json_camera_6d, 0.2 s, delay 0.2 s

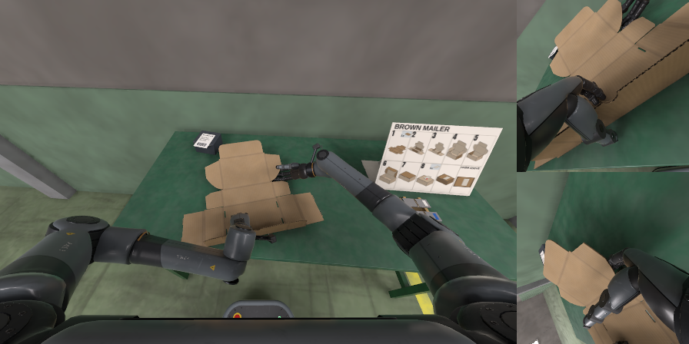R 83 -9 774, -100 4 -4, -3 18 98, 96, tips 17 -13 122, 28 99 125, 6 107 125, -18 107 121. L -50 230 658, 1 68 74, 20 72 -66, 67, tips 17 -5 123, 27 -89 125, 6 -88 125, -16 -89 121. Base. Head 0 49. Camera 666, 0 -66 -75
{"right": {"position": [0.083, -0.009, 0.774], "rotation": [-0.049, -0.984, 0.173, -0.033, 0.175, 0.984], "gripper": 0.096, "thumb": [0.017, -0.013, 0.122], "index": [0.028, 0.099, 0.125], "middle": [0.006, 0.107, 0.125], "ring": [-0.018, 0.107, 0.121]}, "left": {"position": [-0.050, 0.230, 0.658], "rotation": [0.979, -0.154, 0.133, 0.203, 0.721, -0.663], "gripper": 0.067, "thumb": [0.017, -0.005, 0.123], "index": [0.027, -0.089, 0.125], "middle": [0.006, -0.088, 0.125], "ring": [-0.016, -0.089, 0.121]}, "base": [0.000, 0.000, 0.000], "head": [-0.002, 0.852]}

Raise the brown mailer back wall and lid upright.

{"right": {"position": [0.065, -0.009, 0.754], "rotation": [-0.073, -0.996, 0.059, -0.075, 0.064, 0.995], "gripper": 0.096, "thumb": [0.017, -0.013, 0.122], "index": [0.027, 0.094, 0.126], "middle": [0.006, 0.106, 0.125], "ring": [-0.018, 0.107, 0.121]}, "left": {"position": [-0.051, 0.237, 0.664], "rotation": [0.980, -0.153, 0.128, 0.199, 0.699, -0.687], "gripper": 0.070, "thumb": [0.017, -0.004, 0.123], "index": [0.027, -0.089, 0.125], "middle": [0.006, -0.093, 0.127], "ring": [-0.016, -0.089, 0.121]}, "base": [0.000, 0.000, 0.000], "head": [-0.005, 0.854]}
